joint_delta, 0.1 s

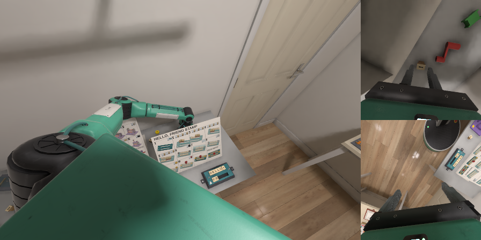R joints 49 77 -25 126 -82 115 -134, 407 -411 494, 0 0 -100, 0 100 0, 110. L joints 53 38 -86 84 62 -69 32, 570 232 51, 0 0 -100, 31 95 0, 36. Torso joints 837. Base. Head 29 52. Camera 121 35 821, 54 30 -79, 48 -88 0

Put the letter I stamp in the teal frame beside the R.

L493494499486496510494500 B500500500
